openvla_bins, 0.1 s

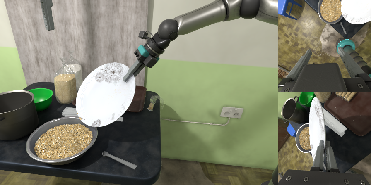R -44 -53 667, -62 65 45, 70 19 69, 6. L -190 -108 271, -5 88 47, 77 -26 58, 80. Camera 510, 5 -88 -47

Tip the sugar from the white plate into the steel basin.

138 134 132 120 132 137 1 128 128 128 128 128 128 255
